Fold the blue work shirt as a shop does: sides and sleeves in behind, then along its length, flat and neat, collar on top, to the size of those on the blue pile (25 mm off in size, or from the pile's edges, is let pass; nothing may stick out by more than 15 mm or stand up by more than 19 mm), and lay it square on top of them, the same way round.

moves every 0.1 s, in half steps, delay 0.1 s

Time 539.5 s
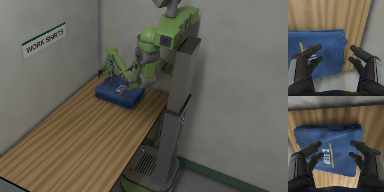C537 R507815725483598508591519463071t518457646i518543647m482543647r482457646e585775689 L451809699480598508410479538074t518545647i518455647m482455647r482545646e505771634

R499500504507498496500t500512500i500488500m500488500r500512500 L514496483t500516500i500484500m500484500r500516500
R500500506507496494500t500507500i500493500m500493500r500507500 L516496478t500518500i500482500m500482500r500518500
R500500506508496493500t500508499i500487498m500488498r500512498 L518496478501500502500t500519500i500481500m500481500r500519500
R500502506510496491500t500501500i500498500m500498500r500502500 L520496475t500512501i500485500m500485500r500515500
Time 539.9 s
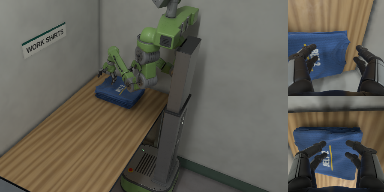C537 R506816726487598513592516466047t518469646i518531646m482531646r482469646e583775691 L454809696480598508410478538116t518567647i518434647m482434647r482566647e508772630

R498504509512494490500t500503499i500495499m500495499r500505499 L521496473t500507500
R499508511512494490500t500514497i500482495m500481495r500519495 L523496472500500500500t500504499
R500508508512494490500t500501501i500500501m500500501r500500501 L524496470t500501499
R500508508514494490500t500505500i500493499m500493499r500507499 L524496470
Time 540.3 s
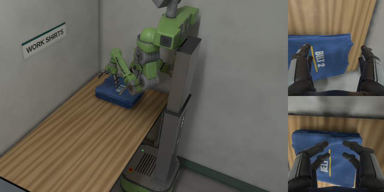C537 R506817729494598521595512471024t518479645i518519644m482518644r482482644e581775693 L459808690479597508410478538126t518574647i518425647m482425647r482574647e512774624

R500510508514494490500t500493502i500510503m500510503r500490503 L524496470501500502500
R500510508514494490500 L524496470
R500508508512494490500 L524496470
R500510508512496490500 L523496472500500500500
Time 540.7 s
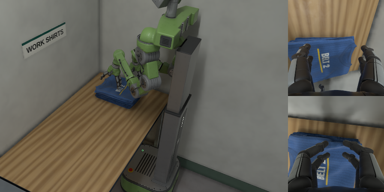C537 R506820731501595530597507476039t518472647i518527647m482527647r482473646e579776696 L464807683478597509410476538126t518573647i518426647m482426647r482574647e516774617

R500512508512496490500 L522498475
R500512506512496492500 L520498475500500500500
R499512504510496493500 L518498478
R501510504508496493500 L517498480
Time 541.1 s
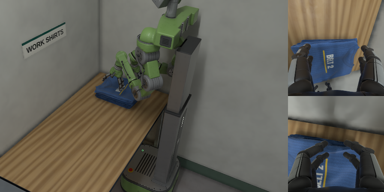C537 R506822733506592538598502480041t518472647i518528647m482528647r482472647e577776697 L468807678478597509411476538126t518573647i518426647m482426647r482574647e520775612

R501510504507498496500 L514498483
R501508502505498496500 L511498486500500500500
L506498492
hold
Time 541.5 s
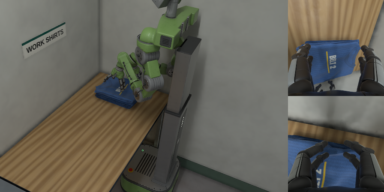C537 R506824734508591541598500481041t518472647i518528647m482528647r482472647e577777698 L470806675478597510411476538126t518573647i518426647m482426647r482574647e522775609

hold
R502500499
hold
L500500500
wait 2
R500502500
R500506500
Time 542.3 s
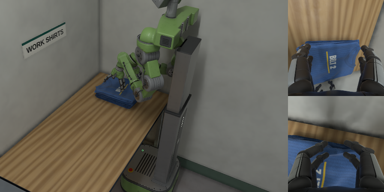C537 R506824734508591541598500481041t518472647i518528647m482528647r482472647e577777698 L470807675478597509411476538126t518573647i518426647m482426647r482574647e522775609

R502506499
R502508499
R502510501
R504510505
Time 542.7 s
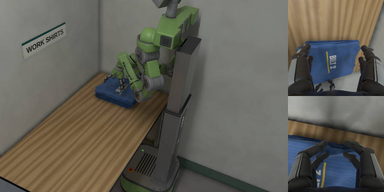C537 R506826734508591541598500481041t518472647i518528647m482528647r482472647e577777698 L470807675478597509411476538126t518573647i518426647m482426647r482574647e522775609

R504510505
R504510505
R504510505
R504510505
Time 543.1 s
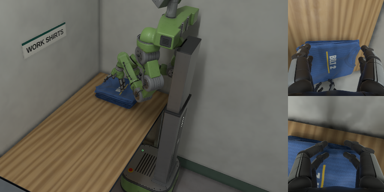C537 R507828736508591541598500481041t518472647i518528647m482528647r482472647e577778697 L470807675478597509411476538126t518573647i518426647m482426647r482574647e522775609

R504510505
R503510503
R502510501
R502508501
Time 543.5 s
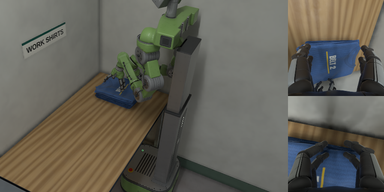C537 R507831737508591541598500481041t518472647i518528647m482528647r482472647e578778697 L470807675478597509411476538126t518573647i518426647m482426647r482574647e522775609

R502506501
R501506502
R501506502
R502504501
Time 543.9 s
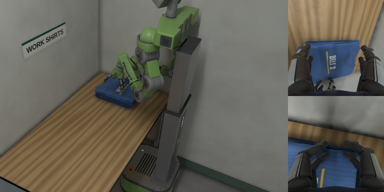C537 R507832737508591541598500481041t518472647i518528647m482528647r482472647e578778697 L470807675478597509411476538126t518573647i518426647m482426647r482574647e522775609

hold
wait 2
Rr500499500
Rm500501499
R500502500
